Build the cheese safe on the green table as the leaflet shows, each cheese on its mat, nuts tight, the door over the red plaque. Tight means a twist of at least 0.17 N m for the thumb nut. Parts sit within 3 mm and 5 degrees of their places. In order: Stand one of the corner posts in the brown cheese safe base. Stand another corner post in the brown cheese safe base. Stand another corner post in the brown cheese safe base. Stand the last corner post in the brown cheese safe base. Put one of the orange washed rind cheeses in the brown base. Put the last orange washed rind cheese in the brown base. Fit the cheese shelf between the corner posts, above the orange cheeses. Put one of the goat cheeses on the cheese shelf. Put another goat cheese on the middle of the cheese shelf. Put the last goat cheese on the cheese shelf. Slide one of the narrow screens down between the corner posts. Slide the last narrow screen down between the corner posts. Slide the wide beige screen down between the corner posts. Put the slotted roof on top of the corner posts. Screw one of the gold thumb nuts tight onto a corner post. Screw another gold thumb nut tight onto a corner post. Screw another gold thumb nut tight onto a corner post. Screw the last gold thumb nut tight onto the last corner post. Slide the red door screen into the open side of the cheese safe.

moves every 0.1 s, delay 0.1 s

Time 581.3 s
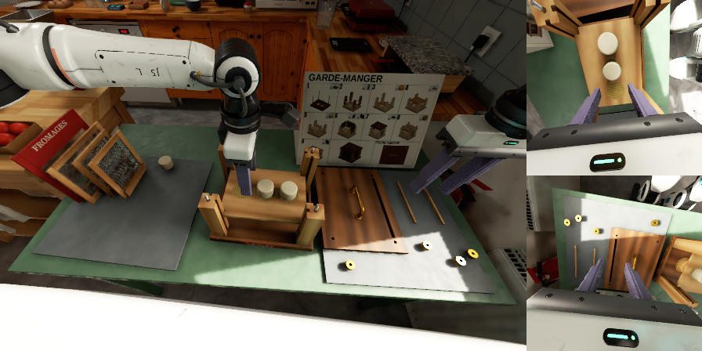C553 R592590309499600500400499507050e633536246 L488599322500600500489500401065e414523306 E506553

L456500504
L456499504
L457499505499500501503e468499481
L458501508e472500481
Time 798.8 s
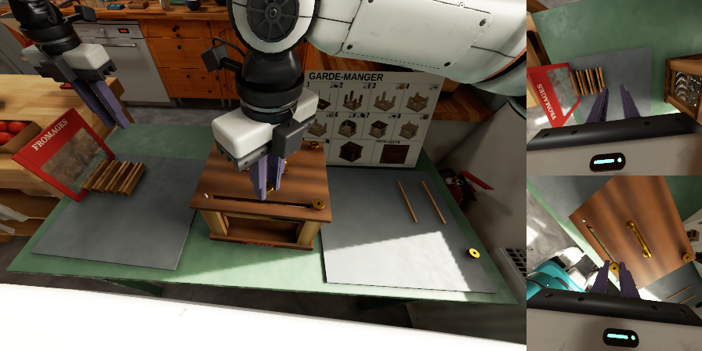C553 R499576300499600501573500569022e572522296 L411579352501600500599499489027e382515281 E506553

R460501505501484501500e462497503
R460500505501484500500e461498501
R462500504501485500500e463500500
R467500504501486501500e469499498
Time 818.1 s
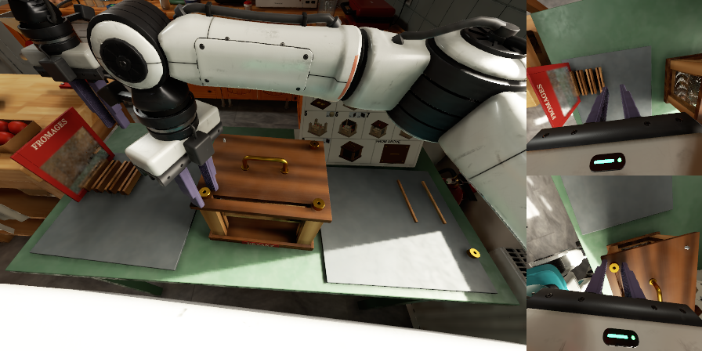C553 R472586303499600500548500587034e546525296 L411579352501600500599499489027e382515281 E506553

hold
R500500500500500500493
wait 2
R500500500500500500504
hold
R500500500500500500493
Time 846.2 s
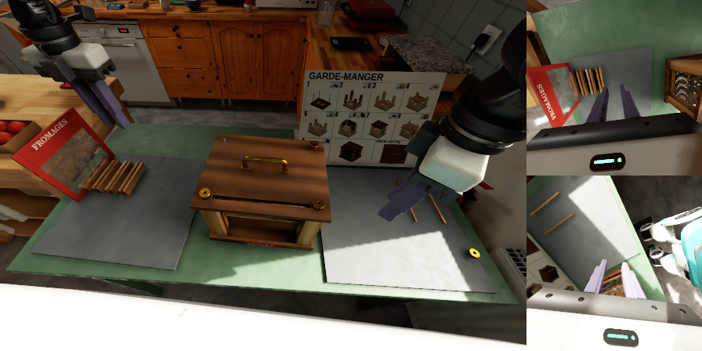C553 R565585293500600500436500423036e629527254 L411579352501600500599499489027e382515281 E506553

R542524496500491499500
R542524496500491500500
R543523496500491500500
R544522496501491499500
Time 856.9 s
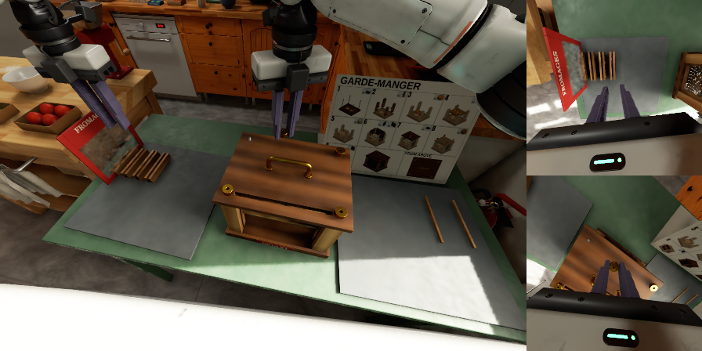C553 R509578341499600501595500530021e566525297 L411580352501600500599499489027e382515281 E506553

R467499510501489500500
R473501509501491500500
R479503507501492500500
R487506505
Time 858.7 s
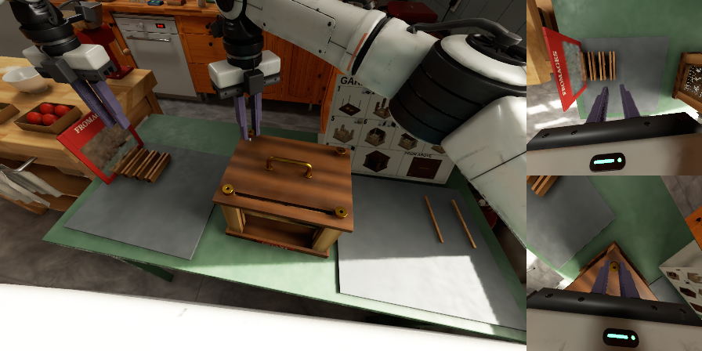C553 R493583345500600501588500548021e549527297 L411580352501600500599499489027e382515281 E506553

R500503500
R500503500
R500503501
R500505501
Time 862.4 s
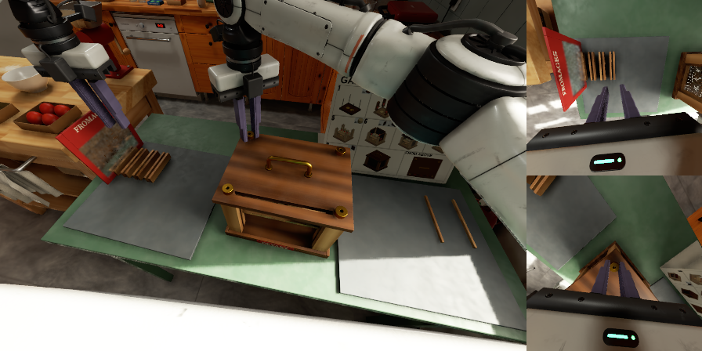C553 R493585346500600500588500548021e548527297 L411579352501600500599499489027e382515281 E506553

R500501501501518500500
R501501501500532500500
R501501500500545500500
R501501501501551500500e501498501
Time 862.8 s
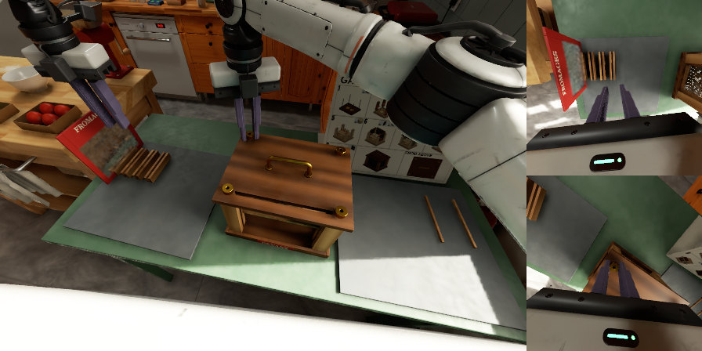C553 R493585346500600501600500503021e548528297 L411579352501600500599499489027e382515281 E506553

R500501501500552500500e500497500
R500501501500552500500e499499500
R500501501500552499500e499500499
R500501501500552499500e499500499
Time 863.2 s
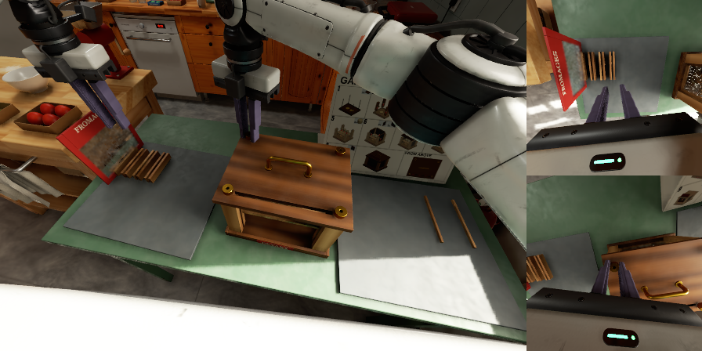C553 R493585346501600500573500431021e548527297 L411580352501600500599499489027e382515281 E506553

R500501501501552500500
R500501501501552500500
R500500501500552500500
R500500501500552500500e498498500
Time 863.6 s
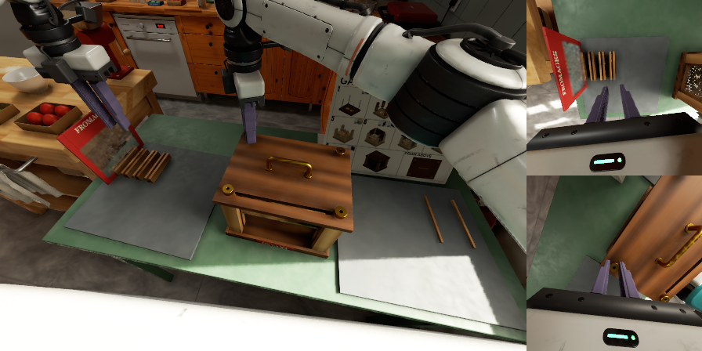C553 R492585346501600500502500400021e548528297 L411580352501600500599499489027e382515281 E506553

R500500501500552500500e499497500
R500500501500552500500e499499500
R500500501500552500500e499499500
R499500501500553500500
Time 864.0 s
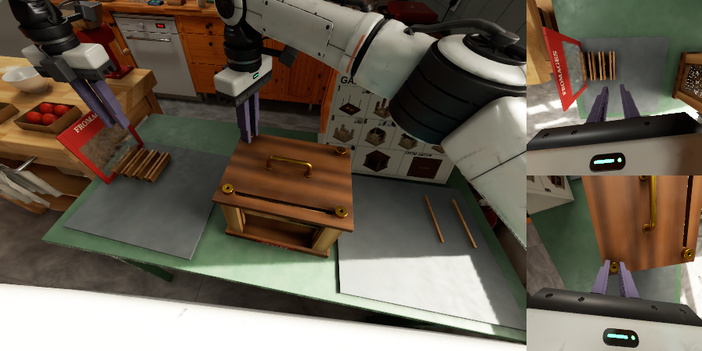C553 R492585346501600499431500428021e548527297 L411579352501600500599499489027e382515281 E506553

R499500501500553500500
R500500501500552500500
R500500501500552500500
R500500502500552500500e499497500
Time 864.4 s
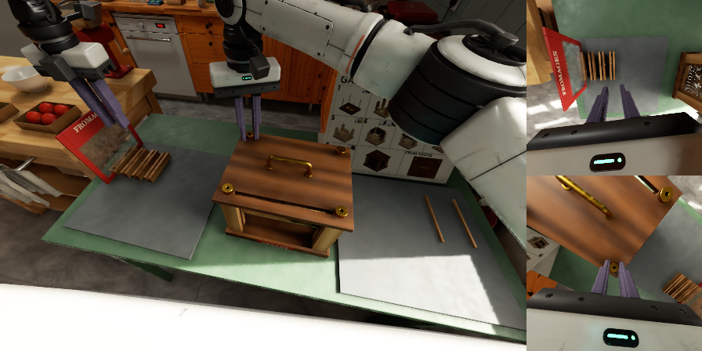C553 R493585347500600499400500499021e548527297 L411579352501600500599499489027e382515281 E506553

R500500502500552500500e498496500
R500500502501552499500e499498499
R500500502501552499500e499500499
R500500502500552500500e500499499
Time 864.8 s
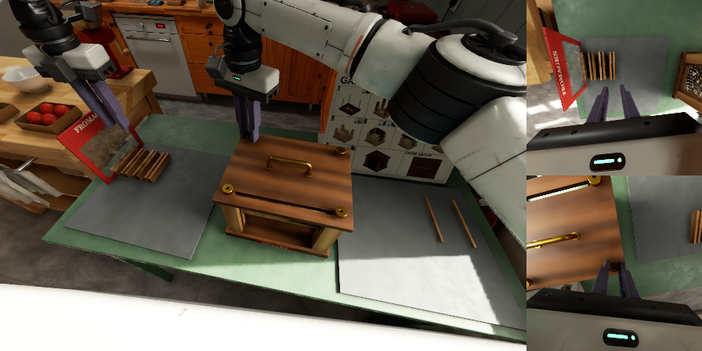C553 R493585347500600499429500571021e548527297 L411579352501600500599499489027e382515281 E506553

R500500502501552500500
R500500502501552500500
R500500501500550500500
R500500501500537500500
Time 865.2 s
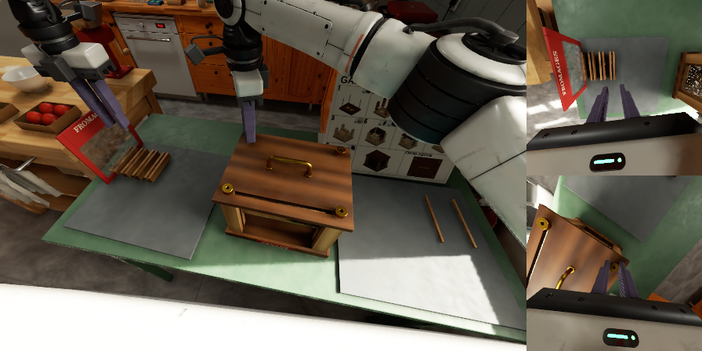C553 R493585346499600500499500600021e548527297 L411579352501600500599499489027e382515281 E506553

R500500501501522500500
R500500501501512500500
R500500501500507500500
R500500501500504500500
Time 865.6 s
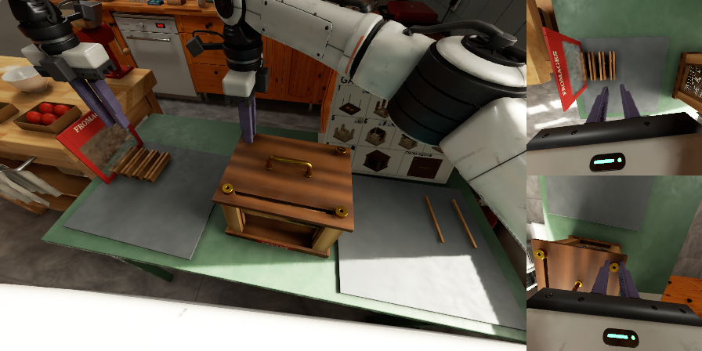C553 R493585346499600500523500597021e548527297 L411579352501600500599499489027e382515281 E506553

hold
hold
R500500501500499500514
hold
hold
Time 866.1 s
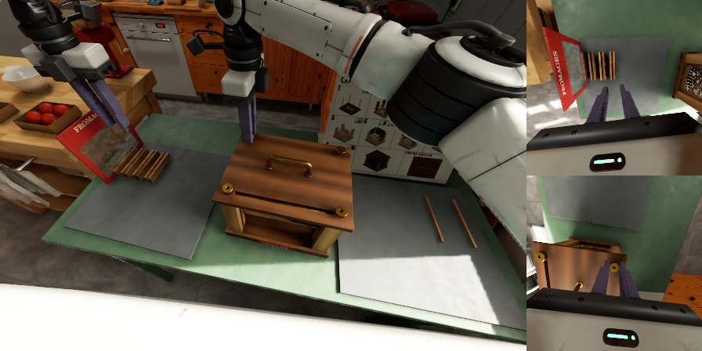C553 R493585346499600500524500597021e548527297 L411579352501600500599499489027e382515281 E506553

hold
R500500500500496500500
R500500499500478500500e501496500
R500500500500459500500
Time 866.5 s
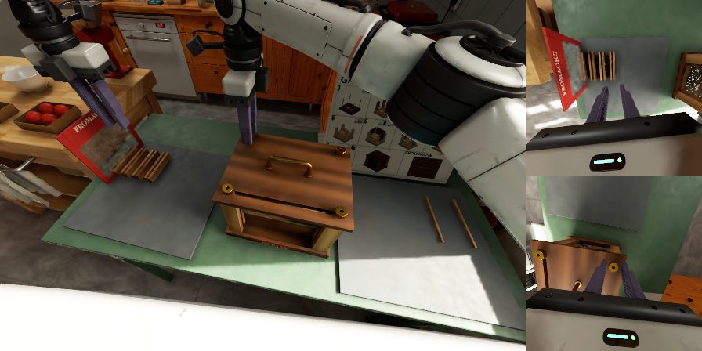C553 R493585346499600500510500600035e548527297 L411579352501600500599499489027e382515281 E506553

R500500500500451500500
R500501499500449500500
R500500500500449500500
R500500500500449500500e499498500
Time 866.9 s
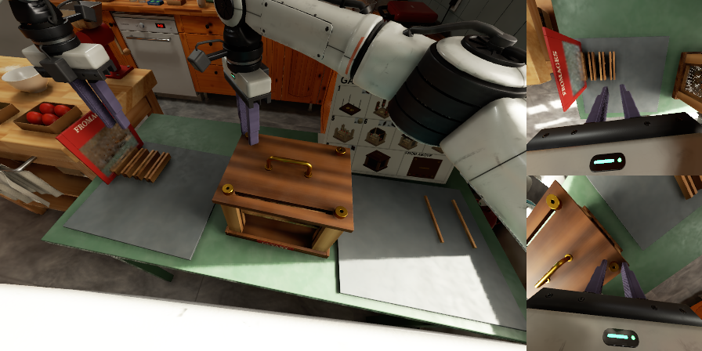C553 R493585347499600499438500579035e548528297 L411579352501600500599499489027e382515281 E506553

R499500499500449500500e499497500
R500499500500449500500e500499500
R500499500500449500500e499500501
R501501500500449499500e499500500
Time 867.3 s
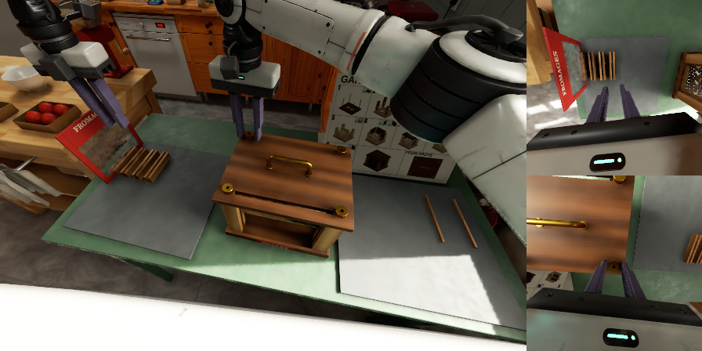C553 R493585347500600499401500513035e548527297 L411579352501600500599499489027e382515281 E506553

R500501500500449499500e498500500
R500500500500449500500e499500501
R500499500500449500500
R501500500500449500500
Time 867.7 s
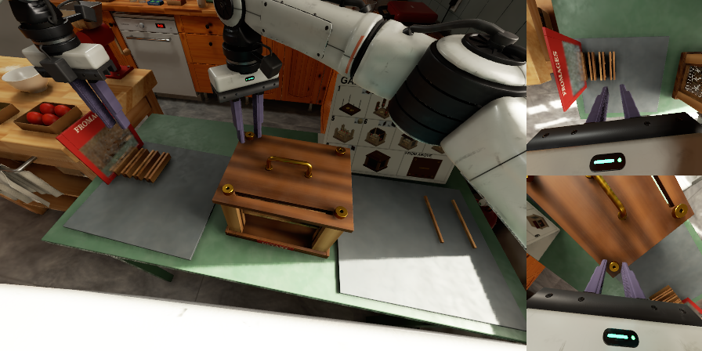C553 R493585347501600500420500440035e549527297 L411579352501600500599499489027e382515281 E506553

R500500500500449500500
R500500500500449500500
R500500500500449499500e499497499
R500500500500449499500e498496499
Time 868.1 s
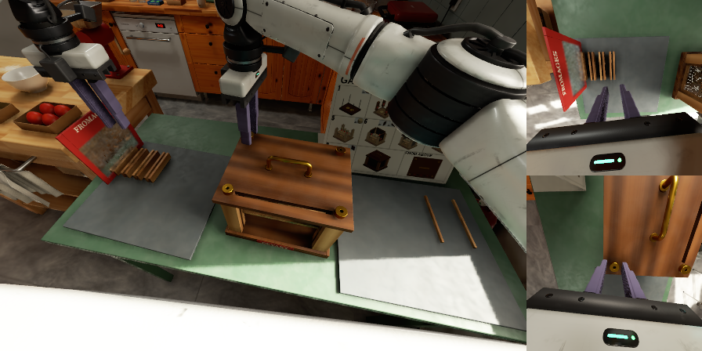C553 R493585346501600500486500401035e548527297 L411579352501600500599499489027e382515281 E506553

R499499500500449500500e499499500
R500500500500449500500e500501501
R500501501500449500500
R500501501500449500500
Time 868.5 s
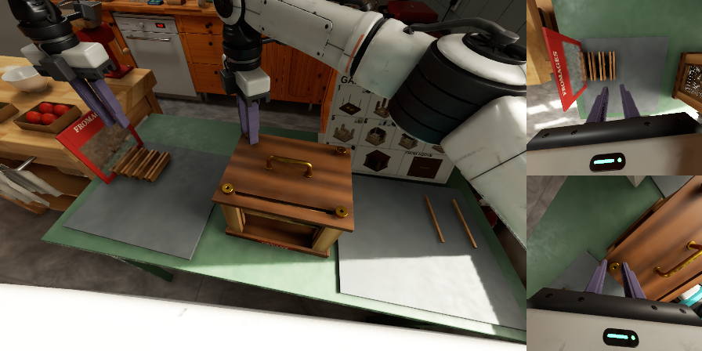C553 R493585346501600501559500419035e548527297 L411579352501600500599499489027e382515281 E506553

R500500500500449500500
R500499500500449500500e500497500
R500500500500449500500e500497500
R499499500500449500500e499499500
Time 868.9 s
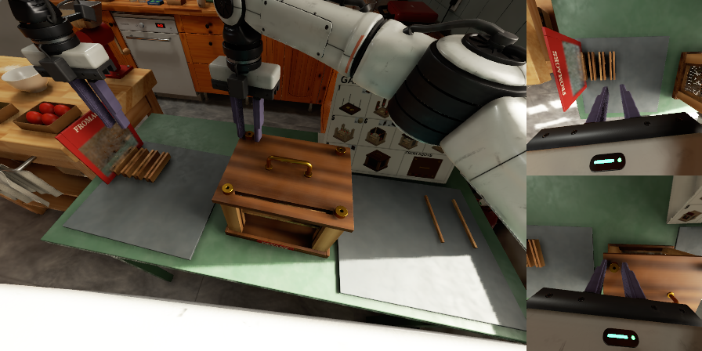C553 R493585346500600501599500484035e548527297 L411579352501600500599499489027e382515281 E506553

R500500499500449500500
R500500500500453500500
R500500500499471500500
R499500500499490500500
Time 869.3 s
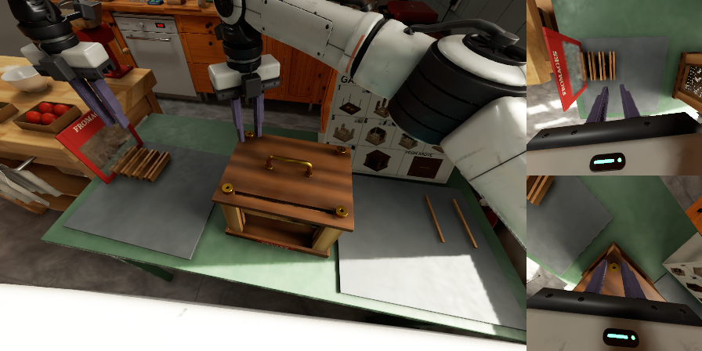C553 R493584346500600501589500546035e548527297 L411579352501600500599499489027e382515281 E506553

hold
hold
R501500500501500500493
hold
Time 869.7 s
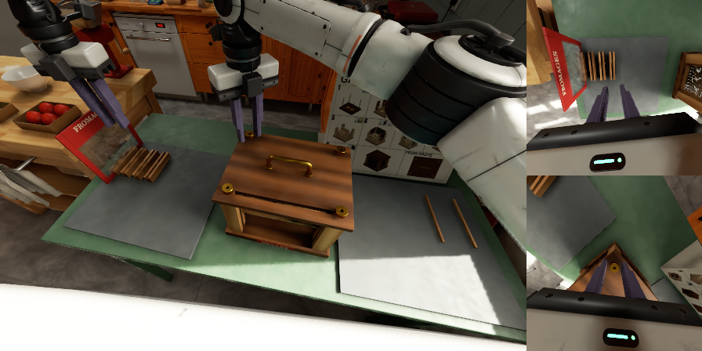C553 R493584346500600501588500547035e548527297 L411579352501600500599499489027e382515281 E506553

hold
R500500500500500500504
R499500500500500500493
hold
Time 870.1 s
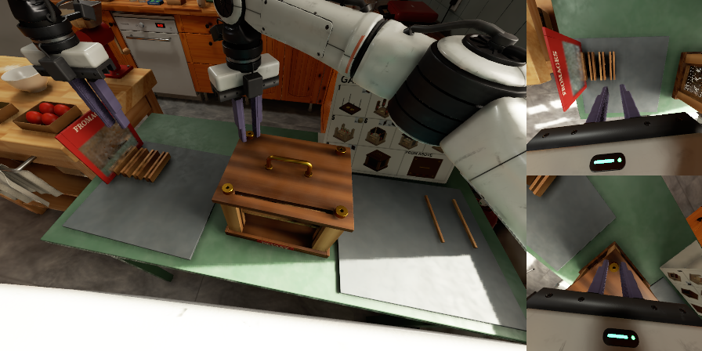C553 R493584346500600501588500547029e548527297 L411579352501600500599499489027e382515281 E506553

R500500500
R500500500500500500504
R500500500500500500493
hold
hold
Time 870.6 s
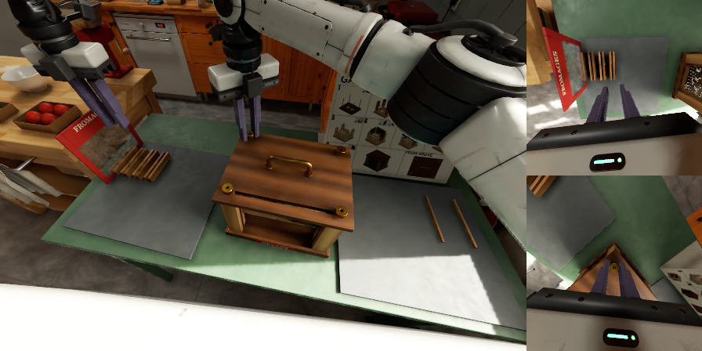C553 R493584346500600501588500547022e548527297 L411579352501600500599499489027e382515281 E506553

hold
R500500500500501500500
R500501500500508500500
R500501500500517500500
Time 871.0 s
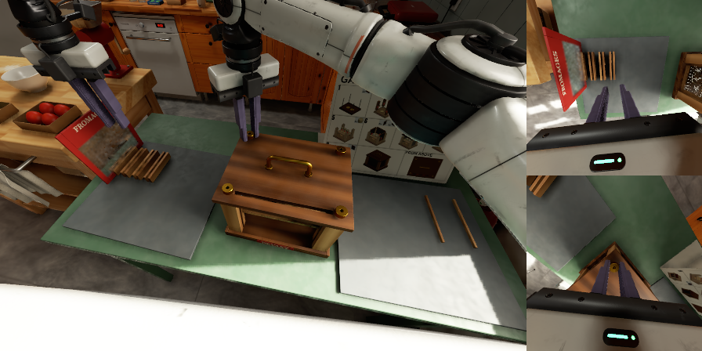C553 R493584346500600501590500543021e548527297 L411579352501600500599499489027e382515281 E506553

R500501499500532500500e501498500
R500501499500545500500e501497500
R500501500500550500500e500499500
R500501500500551500500e500501500
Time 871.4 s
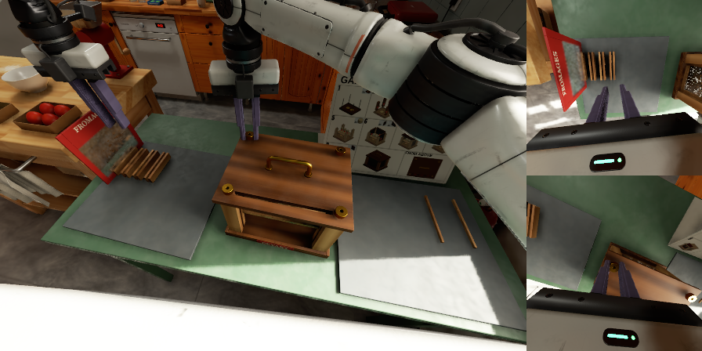C553 R493585346501600501599500484021e548527297 L411580352501600500599499489027e382515281 E506553

R500501500500551500500
R500501500500551500500
R499501500500552500500
R499501500500552500500e500498499
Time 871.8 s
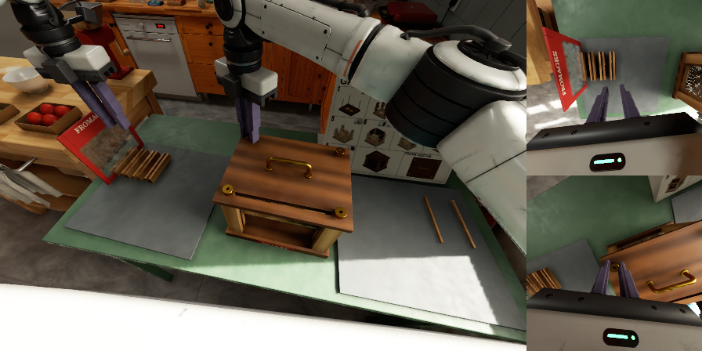C553 R493586346501600500558500419021e548528297 L411580352501600500599499489027e382515281 E506553

R499501500501551500500e501497500
R499501501501551500500e500499500
R499501501500552500500
R499501501501552500500
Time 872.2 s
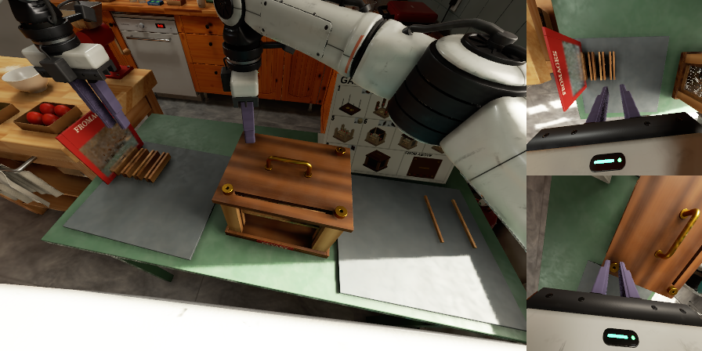C553 R493585346502600499484500401021e548527297 L411579352501600500599499489027e382515281 E506553

R499501501501551500500
R499501501501551500500e501498500
R499501502501552500500
R499501502501552500500
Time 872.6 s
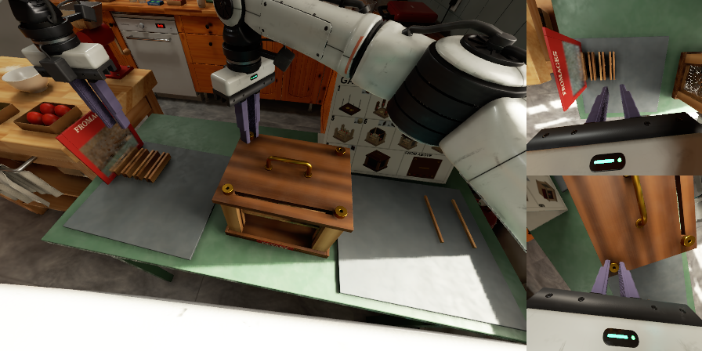C553 R493585346501600499419500441021e548527297 L411579352501600500599499489027e382515282 E506553

R499501502501551500500
R499501502501551500500
R499501502501552500500e500497500
R499501502501552500500
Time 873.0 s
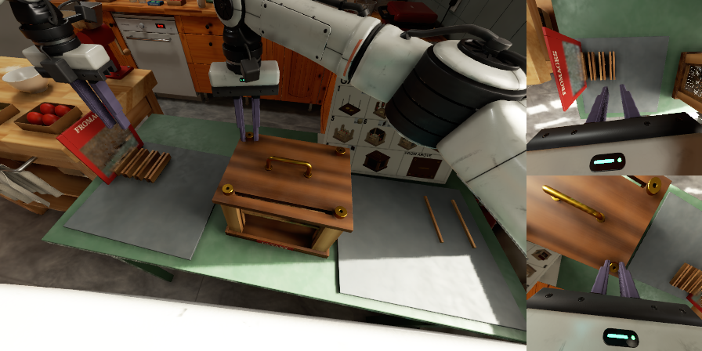C553 R493585346500600498401500515021e548527297 L411580352501600500599499489027e382515282 E506553

R500501502501552500500
R500501502501551500500
R500501502501551500500
R500501502501552500500e499498501
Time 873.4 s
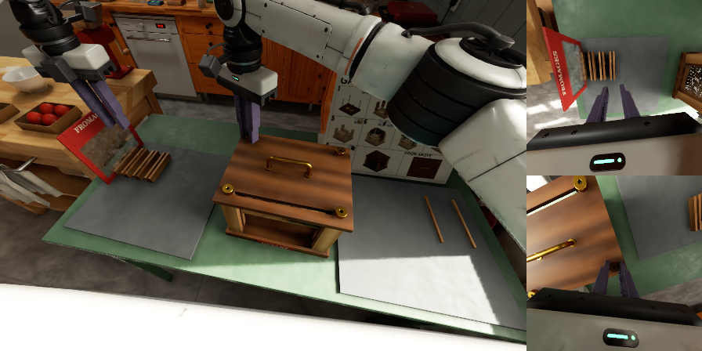C553 R493585346499600499441500580021e548528297 L411580352501600500599499489027e382515281 E506553

R501501502501552499500e500497499
R501501502501549499500e500498499
R501501502500536500500
R501501501500521500500
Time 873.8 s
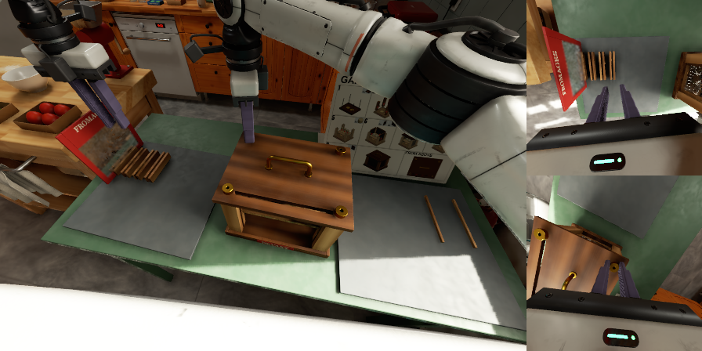C553 R493585346499600499505501600021e548527297 L411579352501600500599499489027e382515281 E506553

R501501501501512499500
R501501501500508500500
R501501501500504500500
hold
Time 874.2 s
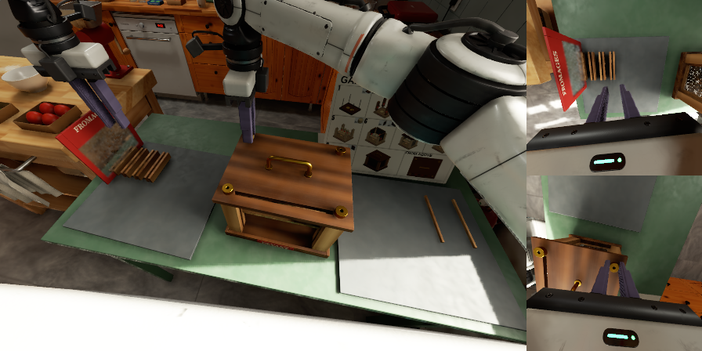C553 R493585346499600500518500598021e548527297 L411579352501600500599499489027e382515281 E506553

hold
R501501501500500500514
hold
hold
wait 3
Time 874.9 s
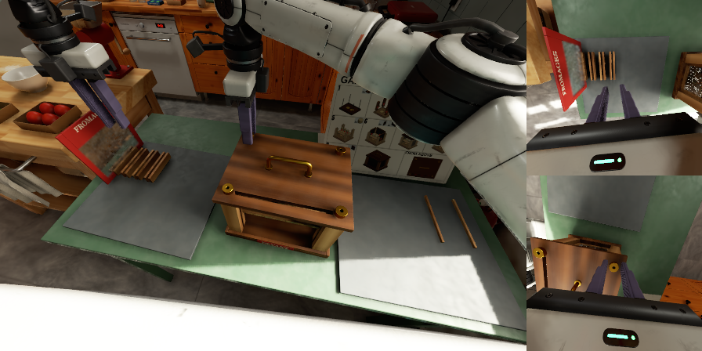C553 R493585346499600500518500598035e548527297 L411579352501600500599499489027e382515281 E506553

R500499499500488500500
R500500500500466500500
R500500500500450500500
R499500500500446500500e499498500
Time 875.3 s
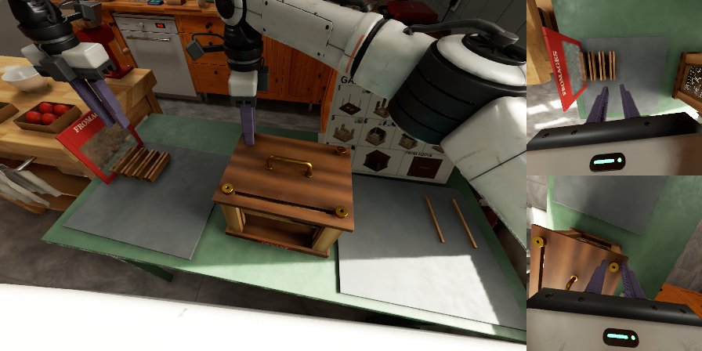C553 R493585347499600499485500599035e548527297 L411579352501600500599499489027e382515281 E506553

R499499500500446500500e500497499
R500499500500445500500e500499500
R500501500500445500500
R500501500500446500500
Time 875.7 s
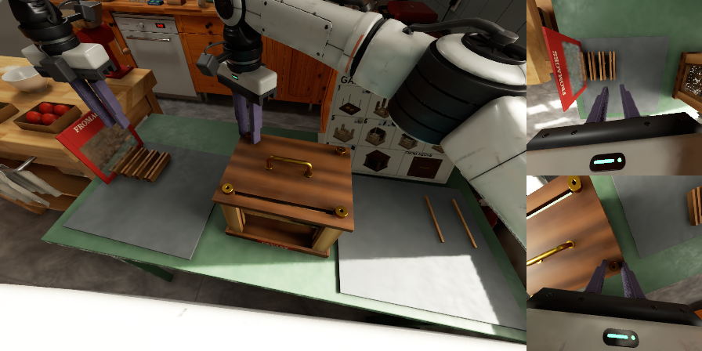C553 R493585347500600499417500555035e548527297 L411580352501600500599499489027e382515281 E506553

R500500500500446500500
R500499500500446500500e499497500
R500500500500446499500e499497499
R500500500500445500500e499499500
